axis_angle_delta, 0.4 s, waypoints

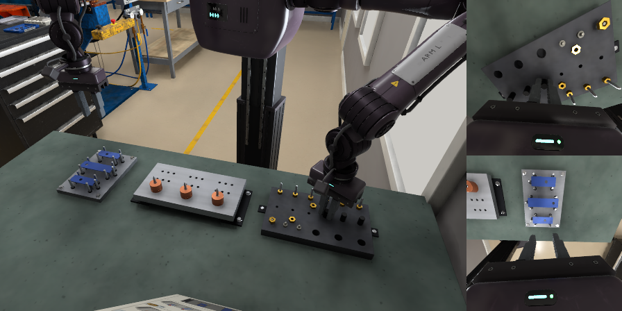R 403 -282 183, 0 0 -100, 34 -94 0, 34. L 312 369 40, 0 0 -100, -29 -96 0, 12. Base. Camera 824 395 571, -69 -38 -61, -49 87 0

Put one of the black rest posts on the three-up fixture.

right position: 0.0 0.0 0.0
left position: 0.1 -0.7 5.0; rotation: -0.99 0.13 -0.11 0.1; gripper: 0.0
base: 0.0 0.0 0.0
